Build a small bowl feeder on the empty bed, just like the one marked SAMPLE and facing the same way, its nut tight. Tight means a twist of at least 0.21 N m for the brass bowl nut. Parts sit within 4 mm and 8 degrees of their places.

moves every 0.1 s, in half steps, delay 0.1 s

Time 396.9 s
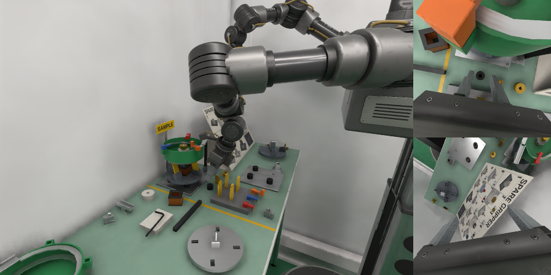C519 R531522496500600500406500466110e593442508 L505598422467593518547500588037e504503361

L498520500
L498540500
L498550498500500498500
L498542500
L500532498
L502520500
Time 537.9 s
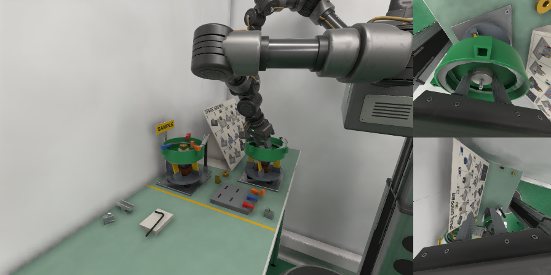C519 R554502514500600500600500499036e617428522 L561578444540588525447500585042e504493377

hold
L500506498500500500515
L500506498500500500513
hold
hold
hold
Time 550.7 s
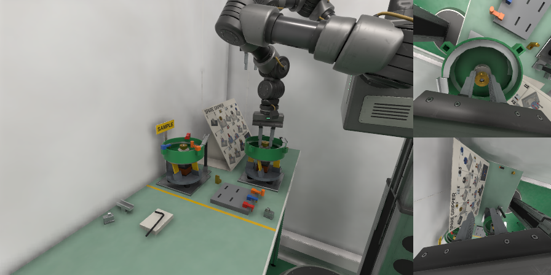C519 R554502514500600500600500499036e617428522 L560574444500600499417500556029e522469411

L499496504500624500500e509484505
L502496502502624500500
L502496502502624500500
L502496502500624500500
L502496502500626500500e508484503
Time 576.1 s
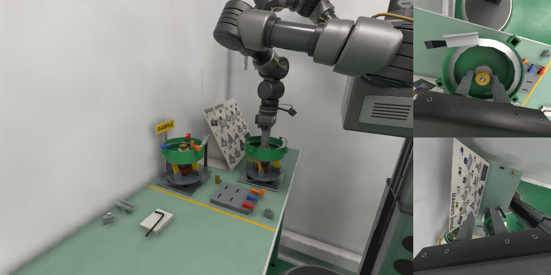C519 R554502514500600500600500499036e617428522 L560574444500600500473500404041e520474410

L498500500500374500500e500504500
L500500502500374500500
L500500502500382500500
L502500500500424500500
L500500498500466500500
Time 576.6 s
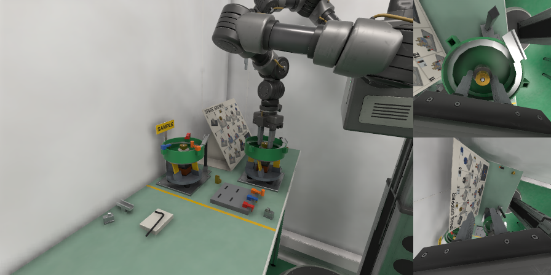C519 R554502514500600500600500499036e617428522 L560574444500600500572500430041e519476410

hold
hold
hold
L500500500500500500460
hold
hold
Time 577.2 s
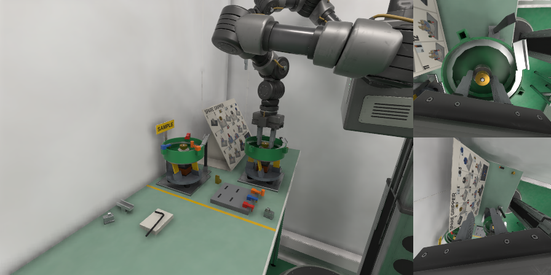C519 R554502514500600500600500499036e617428522 L560574444500600500574500432039e519476410

hold
hold
hold
L500500502500526500500
L500500500500568500500
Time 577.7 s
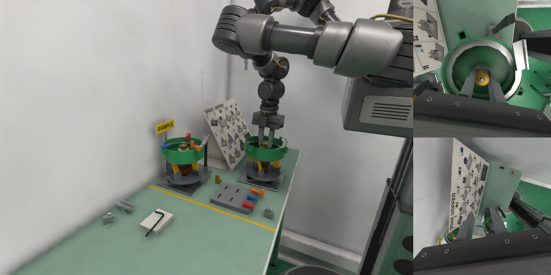C519 R554502514500600500600500499036e617428522 L560574444500600500566500425029e519476410

L500502500500604500500e504490503
L500500500500618500500
L500500500500620502500
L500500500500620502500
L500502502500620500500e505488505
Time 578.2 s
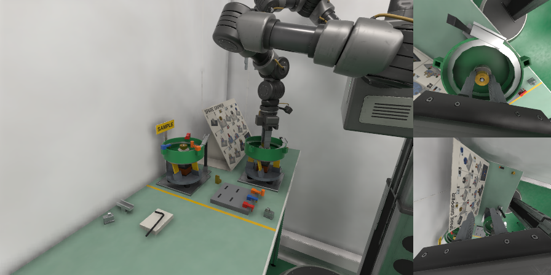C519 R554502514500600500600500499036e617428522 L560574444500600500473500404029e520474410

L500502502500622500500
L500502502500622500500
L500502502500620500500
L500502502500620500500e507490505
L500502502500620500500
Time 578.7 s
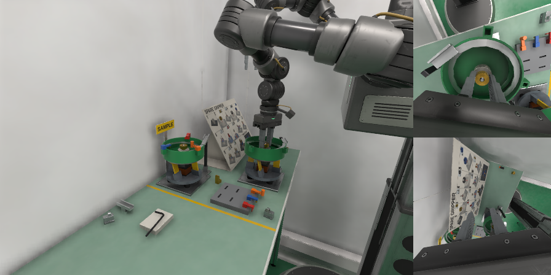C519 R554502513500600500600500499036e617428522 L560574444500600500407500464029e521472411

L500502502500622500500
L500502502500620500500
L500502502502612500500e506490503
L500502502502594500500
L500502502500584500500
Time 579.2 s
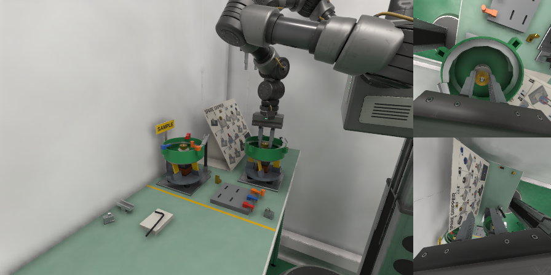C519 R554502513500600500600500499036e617428522 L560574444500600500417500556029e522469412

L500502502500578500500
L500502502500562500500
L500502502500534500500
hold
hold
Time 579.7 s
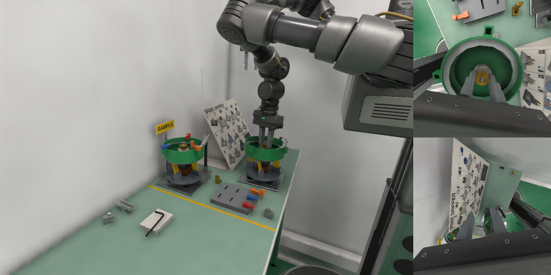C519 R554502513500600500600500499036e617428522 L560574444500600500446500584029e523469412

hold
L500502502502516500500
L500502502502532500500
L500500502500540500500e504492503
L500500502500538500500
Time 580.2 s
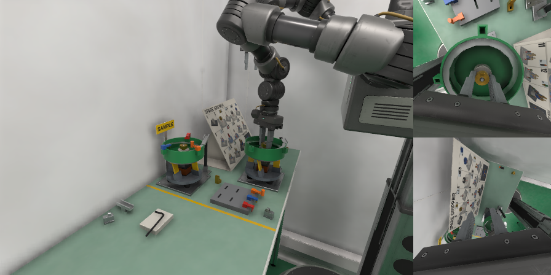C519 R554502514500600500600500499036e617428522 L560574444500600500460500592030e523468412

L498500502500526500500
L498500502
hold
hold
L500498502500492500500
L500496500500484500500
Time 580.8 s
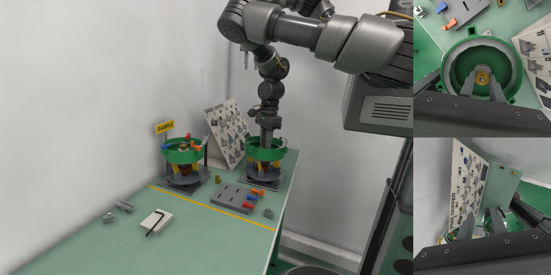C519 R554502513500600500600500499036e617428522 L560574444500600500470500595029e523468412

L500496500500484500500
hold
hold
L500496500500498500515
L498496500500498500513
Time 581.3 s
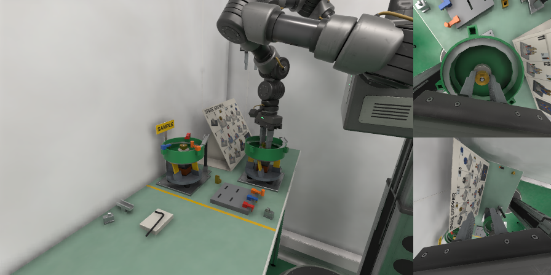C519 R554502514500600500600500499036e617428522 L560574444500600500464500593029e523468412

hold
L500498500
L502496500
L500476500
L492452497502500502500
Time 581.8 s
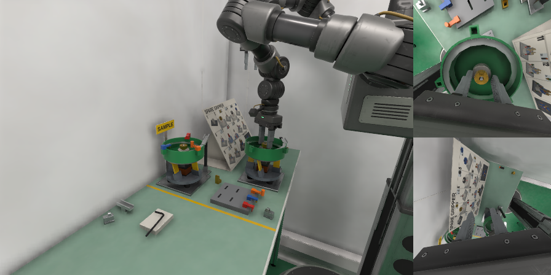C519 R554502514500600500600500499036e617428522 L560571444500600500463500593042e523466411

L467434490503502506500
L440434480505506509500
L413460468506514513500e475458426
L397492456506524515500e468484423
L405520437504536517500e462508424
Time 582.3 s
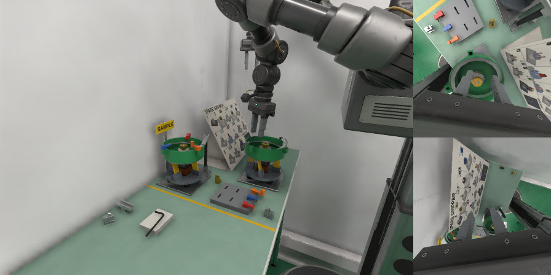C519 R554502513500600500600500499036e617428522 L542562437491599505475493597042e519456397

L424534419502544516500e460522424
L458548404500552516500
L487558397498556518500
L513576405496558518500e464588479
L526588423494558515500e468620500
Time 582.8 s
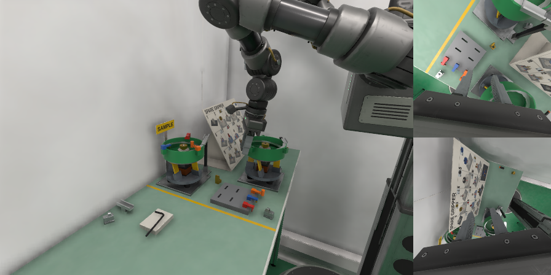C519 R554502513500600500600500499036e617428522 L536576414481598511522494597042e510467382

L532594454492548511500
L529586480493536509500
L525572497495524505500
L520552503497516504500
L514532502500510502500
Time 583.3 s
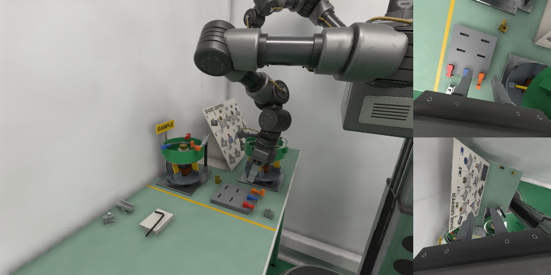C519 R554502514500600500600500499036e617428522 L542593410478597512545499589042e507492389

L508520501500506502500
L504512499
hold
hold
hold
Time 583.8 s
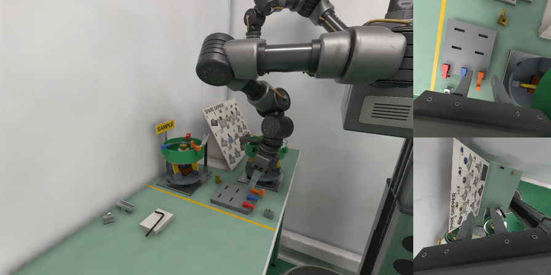C519 R554502514500600500600500499036e617428522 L543596410478597512548500588042e508496391

hold
L500514498500500500488
L498530498502500500500
L498538498
L500532500
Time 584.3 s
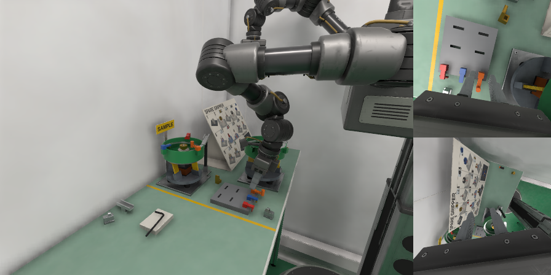C519 R554502514500600500600500499036e617428522 L543601410478597513547499588030e507501388

L502524500e500534486
L502516500e500530484
L500508500e500522484
hold
hold
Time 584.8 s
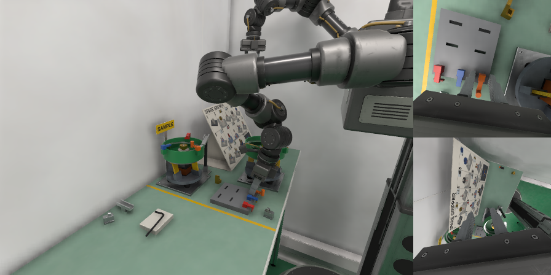C519 R554502514500600500600500499036e617428522 L543604410478597513547499588030e507507385

hold
L500500500500500500470
hold
hold
hold
L502496500
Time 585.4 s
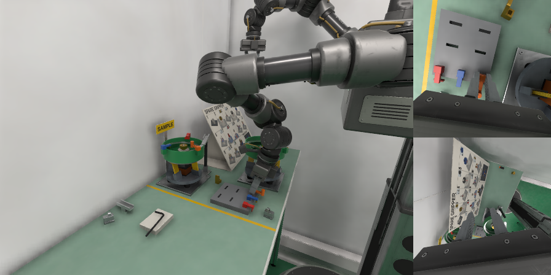C519 R554502514500600500600500499036e617428522 L543604410478597513547499588013e507507385

L502482500
L502464500500498500500
L496452499502486498500
L490450497505470495500
L483446494508450489500
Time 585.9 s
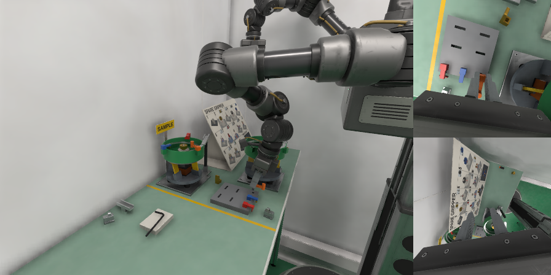C519 R554502514500600500600500499036e617428522 L542595410478597512535496593013e507498386

L481442491510434485500
L482442496510422485500e495424473
L490448501508420485500e500428482
L497450508508420485500e506432489
L501452510506418487500
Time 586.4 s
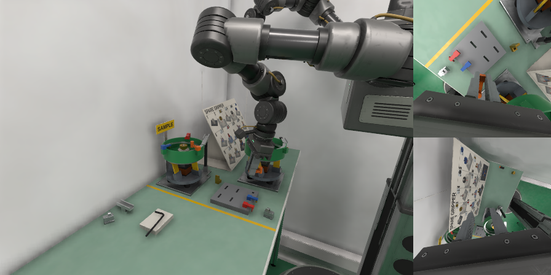C519 R554502514500600500600500499036e617428522 L539582409484598508470488595013e506481380

L503454510506418487500
L505456511506418487500
L511458511504418488500
L516456514502418488500e519444513
L522456517501418490500
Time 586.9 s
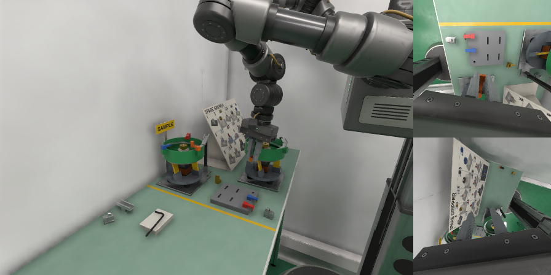C519 R554502513500600500600500499036e617428522 L541572412490599502419491558013e509468380

L526456516499418490500
L534456515497418490500
L538456515495418491500
L547460514493418491500e529454528
L558460516491416491500e532454532
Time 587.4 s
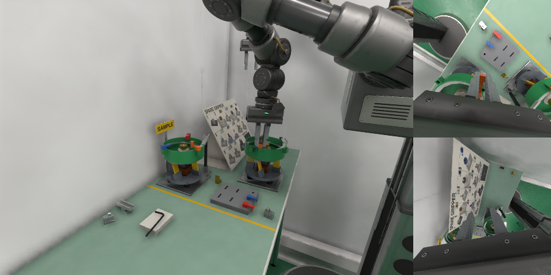C519 R554502513500600500600500499036e617428522 L550561416499600496400498491013e514456385

L572462520487418492500e535460543
L586468523485422492500e537472555
L591488532483436490500e537494571
L586510538485452490500
L564528537489472492500
